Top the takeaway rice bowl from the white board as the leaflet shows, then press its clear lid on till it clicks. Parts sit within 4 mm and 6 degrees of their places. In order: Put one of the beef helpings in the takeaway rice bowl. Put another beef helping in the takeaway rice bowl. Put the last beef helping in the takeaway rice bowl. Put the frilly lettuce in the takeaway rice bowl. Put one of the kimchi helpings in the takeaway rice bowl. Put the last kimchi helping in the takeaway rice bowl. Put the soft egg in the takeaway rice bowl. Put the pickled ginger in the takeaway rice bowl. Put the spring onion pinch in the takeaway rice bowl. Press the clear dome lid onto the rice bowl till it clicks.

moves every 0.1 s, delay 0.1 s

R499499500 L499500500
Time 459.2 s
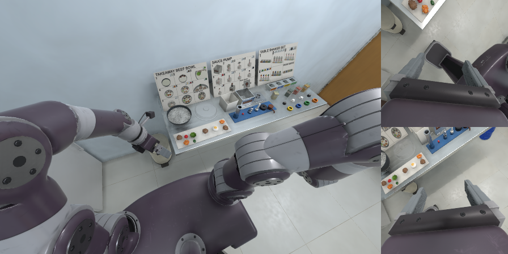C556 R599647318507575566600499490094e567541278 L470636313538592506575473440094e446533262

B501497500
B505489500
B509478500
L502500503 B513467500
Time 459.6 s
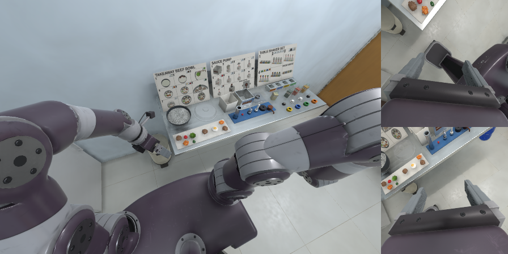C556 R600646319507574567600499490094e567541279 L471636314539592507575473440094e447533263

B517457500
B521449500
B523444500
B524441501
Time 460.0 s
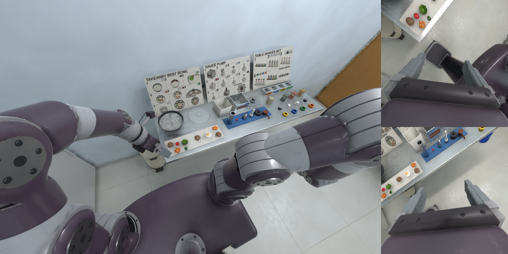C556 R599647318507574566600499490094e565541276 L470636313538592507575473440094e444533260

B524440501
B524441500
B523444500
B521449500
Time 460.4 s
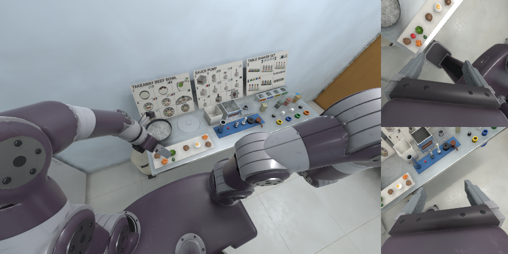C556 R599647318507575566600500490094e566541278 L470636313538592506575473440094e446533261

B517457500
B513467500
B509477500
B505488500
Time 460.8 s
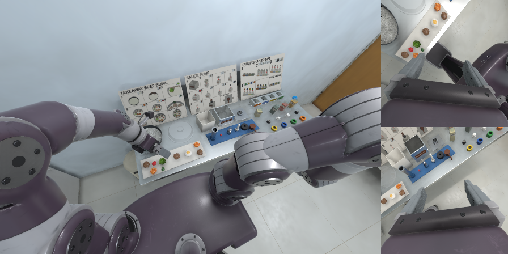C556 R598647317507575566600500490094e564540275 L469636312538592506575473440094e444533259

hold
hold
R499499498
hold
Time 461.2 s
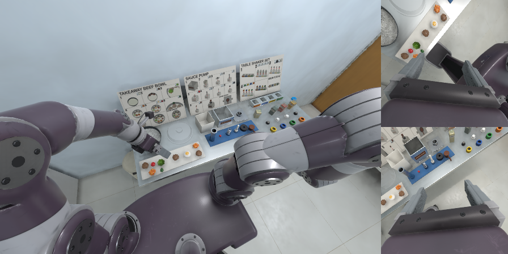C556 R599646318507574566600499490094e567541278 L470636313538592506575473440094e447533262

hold
hold
hold
hold
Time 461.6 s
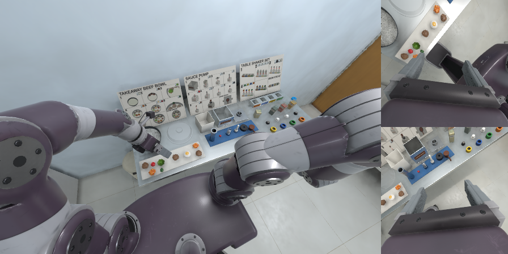C556 R599647318507575566600500490094e566541278 L470636313538592506575473440094e446533261

hold
L500501500500500500460
L506509505501501500460
L512518510501502500470
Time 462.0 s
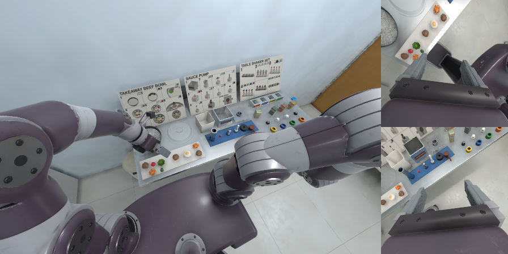C556 R599647318507575566600499490094e567541278 L471637314538592507575473440068e447533262

L520527515503505499500
L526534519506508498500
L528538520508510498500
L529538520509510499500
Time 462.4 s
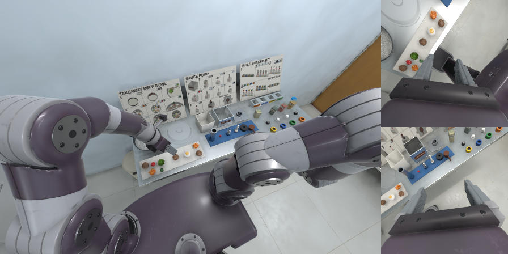C556 R599647318507575566600499490094e567541278 L482652321540591508567476430053e452542279

L529539520509510498500
L530539521509510498500
L529538521509510498500
L529537521509511498500
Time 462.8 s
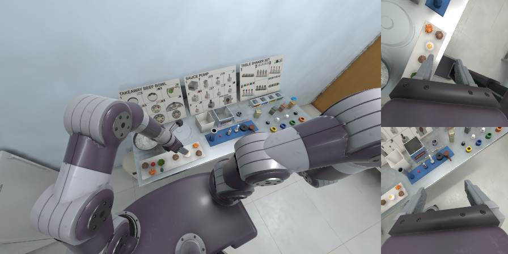C556 R599647318507575566600499490094e566541278 L493667329543590512557483420053e458553289

L529538522509511498500
L530539523509510498500
L530539523509510498500
L529539521509510498500
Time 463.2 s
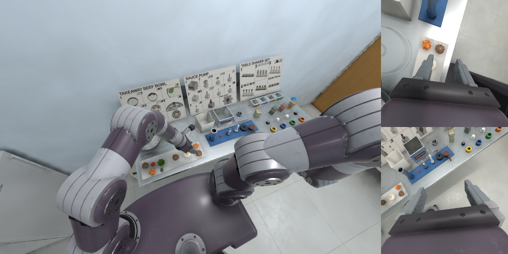C556 R599647318507575566600499490094e566541278 L506685339546587514543492410053e467571299

L525537517508508498500
L519534512506505498500
L511528507
L504522503
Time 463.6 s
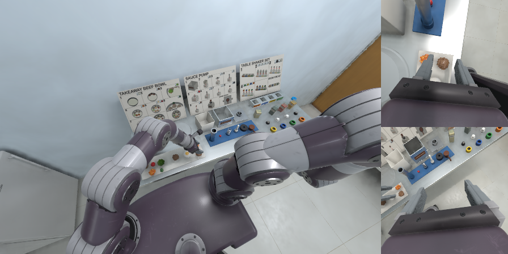C556 R599647318507575566600499490094e566541277 L516701345550585516533499406053e473590304

L501515500
L499509500
L499505500
L499503499
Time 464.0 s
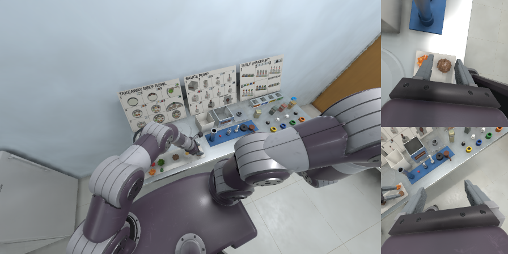C556 R599647318507575566600499490094e566541277 L517707346550585517533500406053e474597305

L500501500
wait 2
L499499499
L499500499
L500504498500501500500
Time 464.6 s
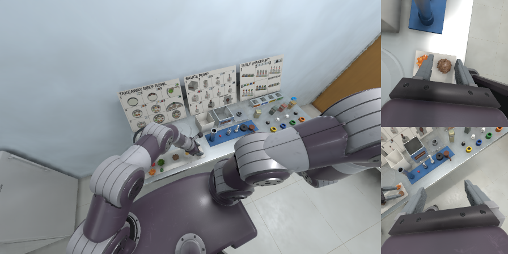C556 R599647318507575566600499490094e566541277 L517708346550585518533500406053e474598305

L501509497
L501512497
L500513497
L499510498
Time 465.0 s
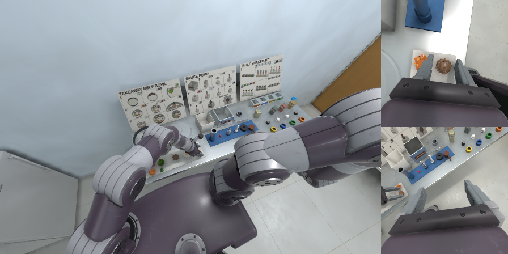C556 R599647318507575566600499490094e566541277 L517711345550585517532500405053e474602305

L499506498
L499502499
L499501499
hold
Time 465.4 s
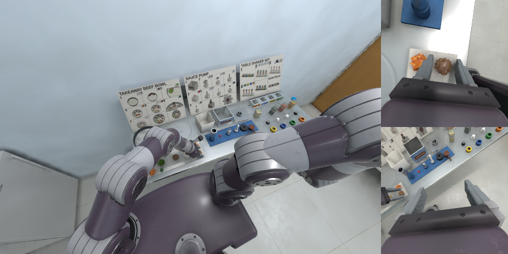C556 R599647318507575566600499490094e566541277 L517715345550585517532500405053e474605305

hold
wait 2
L499498499
hold
hold
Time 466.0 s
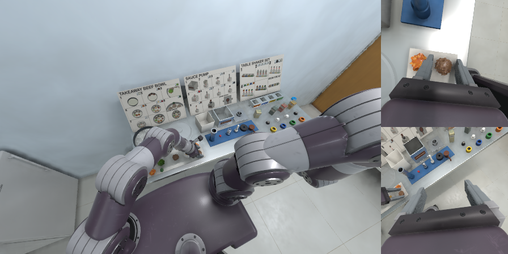C556 R599647318507575566600499490094e566541277 L517715345550585517532500405053e474605305

hold
L499499499500500500497
L499499499500500500496
L499499499500500500497
hold
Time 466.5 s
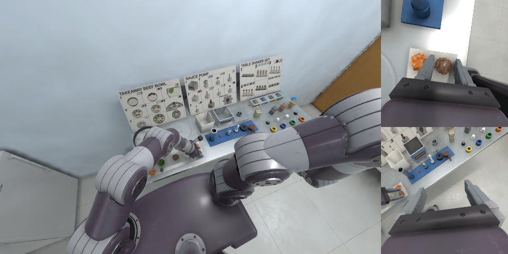C556 R599647318507575566600499490094e566541277 L517715345550585517532500405049e474604305

L499500500501500500497
hold
L500499499500500500497
hold
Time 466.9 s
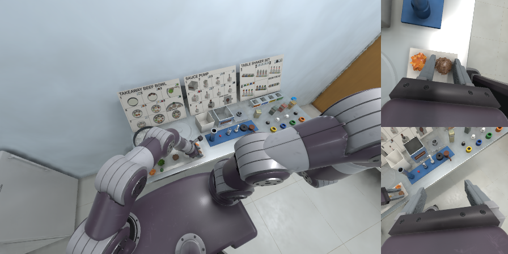C556 R599647318507575566600499490094e566541277 L517715345550585518532501405044e474605305

hold
hold
L499495500
L499487500
L493480502
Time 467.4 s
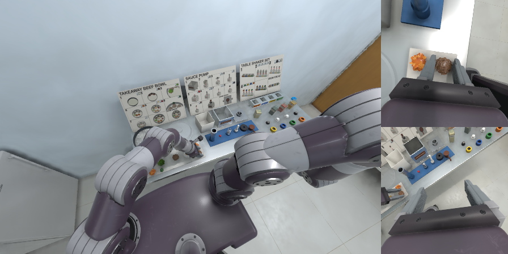C556 R599647318507575566600499490094e566541277 L517713345550585517532500405043e474602305

L481476504
L467477507500499500500
L454483511500498500500
L447487514499498500500
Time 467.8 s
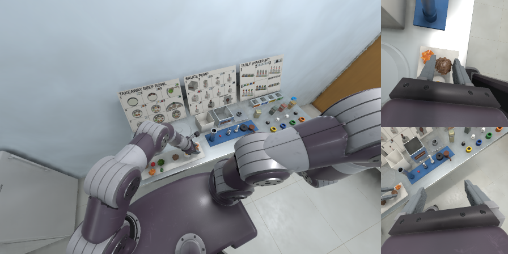C556 R599647318507575566600499490094e566541278 L510705347550585518533501406043e469595305

L446488514499498500500
L446489514500498500500
L446490514500498500500
L446490514500497500500
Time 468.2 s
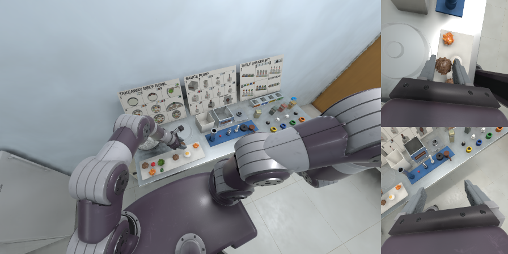C556 R599647318507575566600499490094e567541277 L488699353550585519536500407043e454590309

L447491514
L446493515500498501500
L445495516500497501500
L445497515500497500500
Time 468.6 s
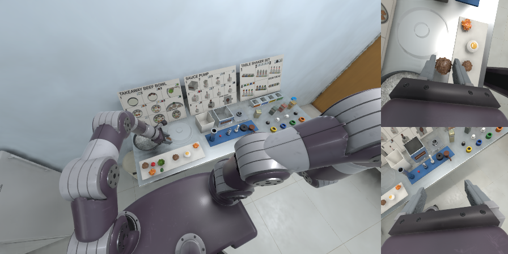C556 R599647318507575566600499490094e567541277 L465696360549584521539500408043e439588310

L446499515500497500500
L446500514500497501500
L445499513500497501500
L447499513
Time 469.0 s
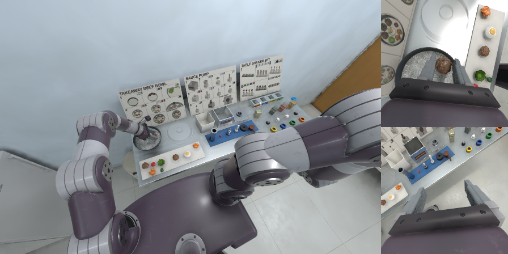C556 R599647318507575566600499490094e567541277 L439695367548585523543500410043e422594311

L450500513500498500500
L459502511
L471506508
L483508504
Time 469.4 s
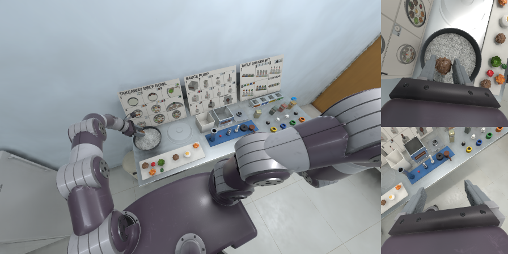C556 R599647318507575566600499490094e567541277 L421695372548585523545499411043e414601310

L494508502
L500506501
L502503499
L501501499
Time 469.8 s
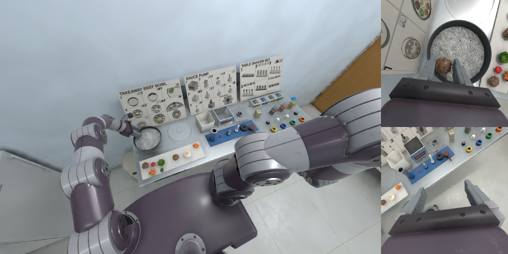C556 R599647318507575566600499490094e567541277 L417699373548585524545500411043e412607310

hold
hold
hold
L501506498
L501512498
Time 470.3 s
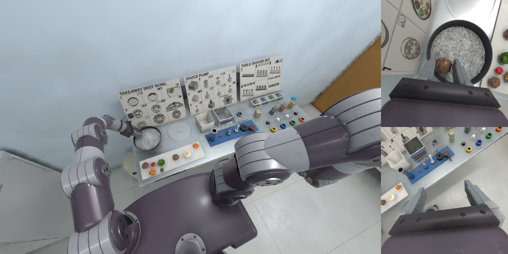C556 R599647318507575566600499490094e567541277 L417699373548585524545500411043e412608311

L501512498
L501508499
L500504498
hold
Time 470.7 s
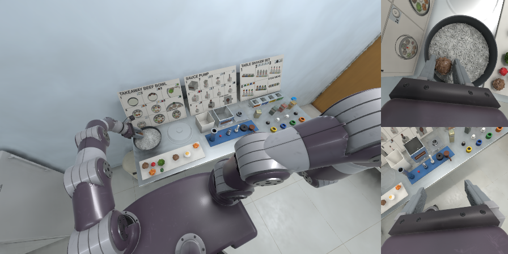C556 R599647318507575566600499490094e567541277 L418704373548585524545500411043e413612311

L500499499
hold
L500499499500500500504
hold
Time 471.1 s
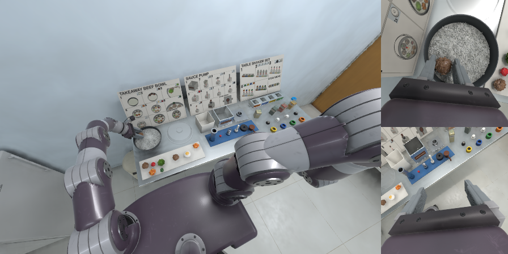C556 R599647318507575566600499490094e567541277 L418705373548585524545500411043e413612311

L500498498
L500492498
L500485497
L503482488501498500500
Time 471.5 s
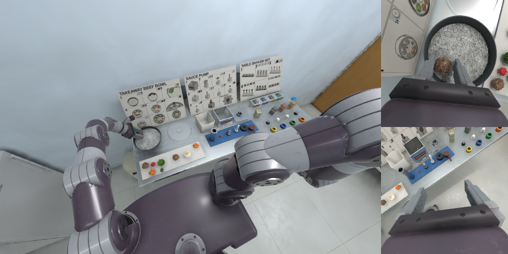C556 R599647318507575566600499490094e567541277 L418702373547585524545500411047e413609310

L506483476501494499500
L509487467502489498500
L511493463502485498500
L511497461502484497500
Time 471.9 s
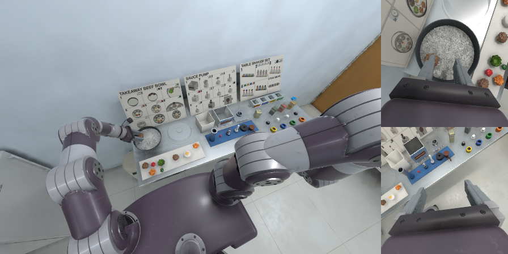C556 R599647318507575566600499490094e567541277 L421697362545583532556502417047e413596307

L510498461502483497500
L509499461502483497500
L509500461501483497500
L509502462502483497500
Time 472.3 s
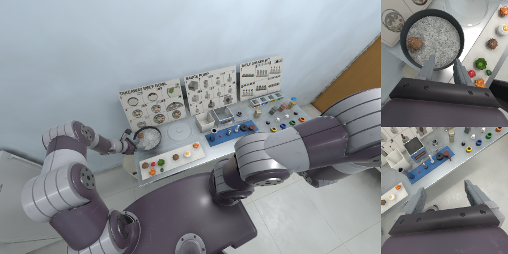C556 R599647318507575566600499490094e567541278 L426696344537580547577502437047e415585295

L509505463502483498500
L508510464502484498500
L506514467502486498500
L504516476501492498500
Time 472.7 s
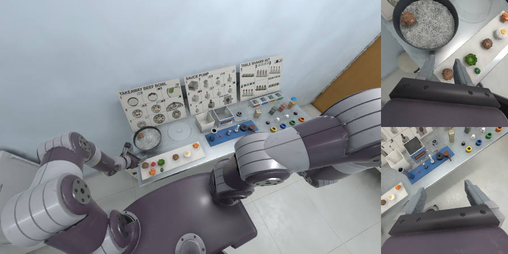C556 R599647318507575566600499490094e567541278 L429700329527577558590501457047e418587287

L503517485500497499500
L502514493
L500509498
L500505500
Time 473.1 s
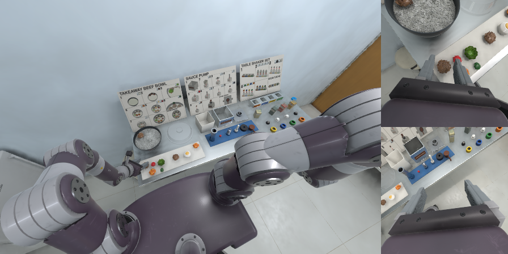C556 R599647318507575566600499490094e567541278 L430706325526577559591500459047e418592286

L500503501
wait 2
L499500499
hold
L499499500500500500507
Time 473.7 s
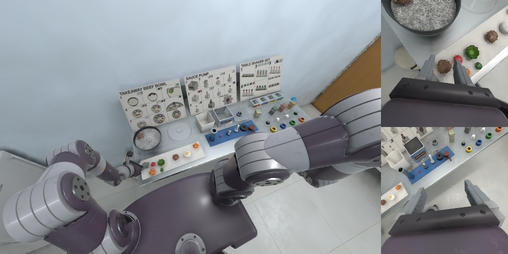C556 R599647318507575566600499490094e567541278 L430707325526577559591500459047e417594286

L500499500
hold
hold
L499501500
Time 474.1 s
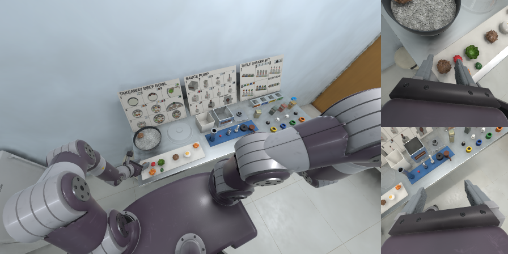C556 R599647318507575566600499490094e567541278 L430707325526577559591500459054e418594286

L500505499
L501510499
L502513499
L501513499
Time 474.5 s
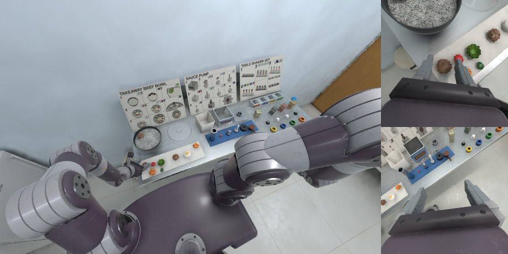C556 R599647318507575566600499490094e567541278 L431711325526577559591500459054e418598287

L500510499
L500507499
hold
hold
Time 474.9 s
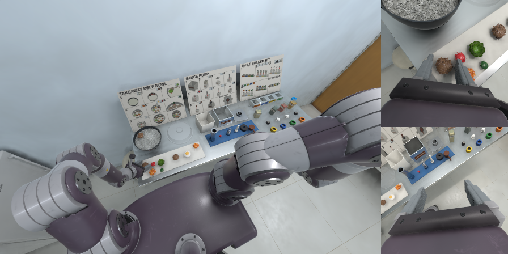C556 R599647318507575566600499490094e567541278 L431714325526577559591500459054e417601287

hold
L499500500500499500497
L499500500500499500496
L500500499500500500497
hold
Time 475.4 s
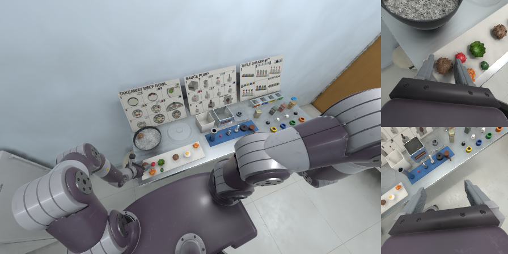C556 R599647318507575566600499490094e567541278 L431715325525577559592500460050e418601287

L500499499500500500497
hold
L499500500500500500497
L499500500
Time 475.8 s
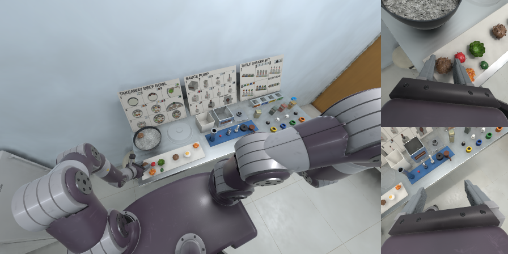C556 R599647318507575566600499490094e567541278 L431714325525577559592500460044e418601287

hold
hold
L500496500
L500489500
L499480504
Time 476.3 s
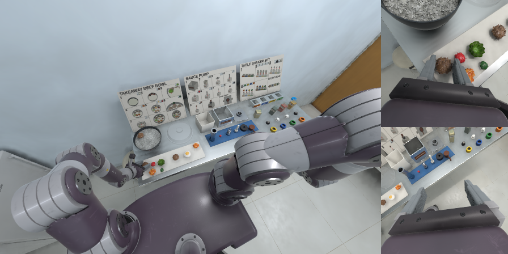C556 R599647318507575566600499490094e567541278 L431713325525577559592500460043e418601287

L498472509500499500500
L498468519500496500500
L496468533500492499500
L494474543500489499500
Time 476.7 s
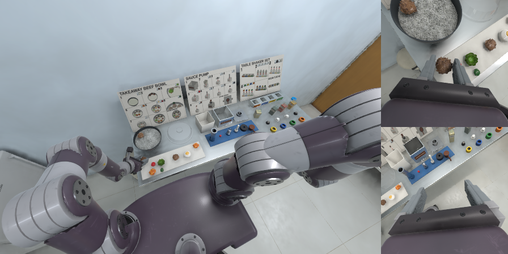C556 R599647318507575566600499490094e567541278 L430700334521577560594500466043e422587288

L492482548501489500500
L492490549501489500500
L493495549500489500500
L493498549500488500500
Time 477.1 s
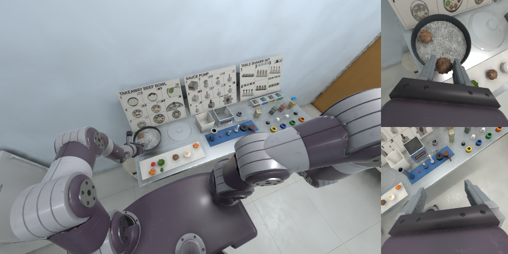C556 R599647318507575566600499490094e567541278 L427695355511577563598500482043e428586294

L493499549501488500500
L493499547501489500500
L494499543500491501500
L494501535500494501500
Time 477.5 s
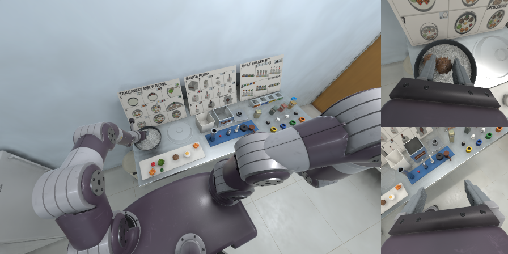C556 R599647318507575566600499490094e567541277 L424695373502577564600500497043e431590300

L496505525
L497507515501499500500
L498507506
L498505500
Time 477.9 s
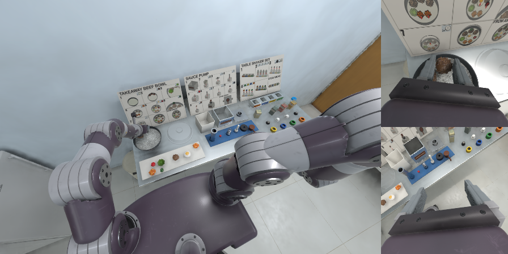C556 R599647318507575566600499490094e567541277 L423697383500577564600500501043e432596306

L499504498
L499502498
hold
hold
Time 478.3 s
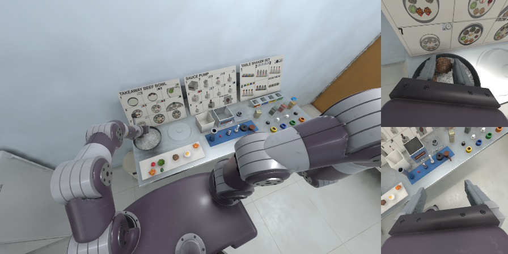C556 R599647318507575566600499490094e567541277 L423699383500577564600500501043e432599306

L500506498
L500513496
L500514496
L500509498
L500504499
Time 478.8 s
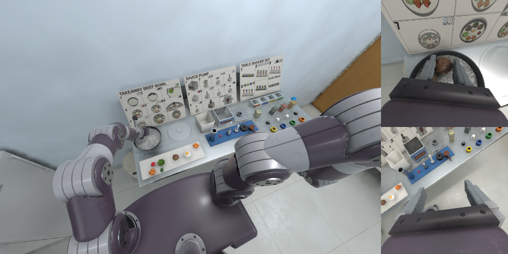C556 R599647318507575566600499490094e567541277 L423703382500577564600500501043e432602306

hold
L499499499
hold
L499499499500500500504
L500499499
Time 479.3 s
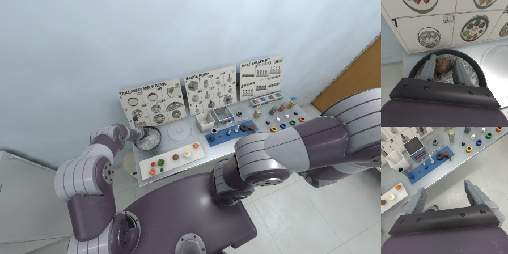C556 R599647318507575566600499490094e567541277 L423705382499577564600500501043e432604306

L500498499
L499492499
L500485498
L510481491500502500500
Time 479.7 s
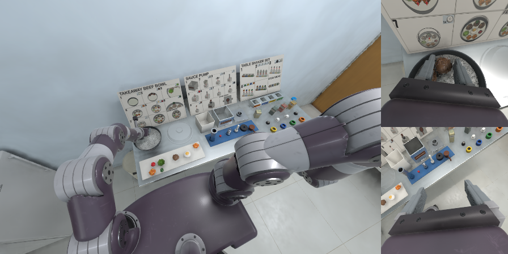C556 R599647318507575566600499490094e567541277 L423703382499577564600500501047e432601306

L522481482500505500500
L534487473500511500500
L542495467500516500500
L544500465500518500500
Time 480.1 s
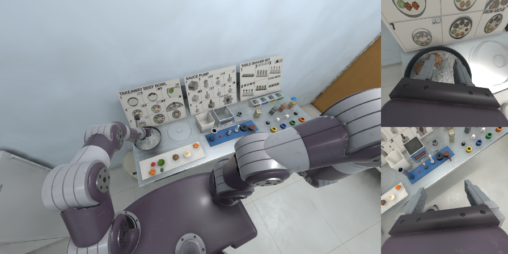C556 R599647318507575566600499490094e567541277 L432696376504577564600501493047e435594302

L543501465500519499500
L544501464500520499500
Re499500500 L545501463499520499500e513491496
L545503462499519499500e514495497
